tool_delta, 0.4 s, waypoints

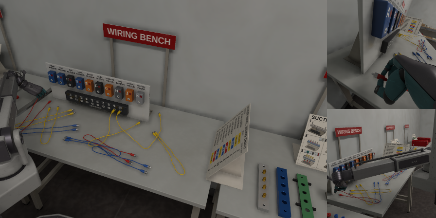R -796 985 1472, 10 90 43, 97 0 -22, 0, tips 18 35 104, 19 60 104, 7 34 79, -8 30 72, -17 31 63. Base. Camera 1047, 4 58 81, 100 -6 0

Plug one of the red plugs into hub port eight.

R503567492501500499500t500504498i501495498m500499496r500499495l501500497 B500500500
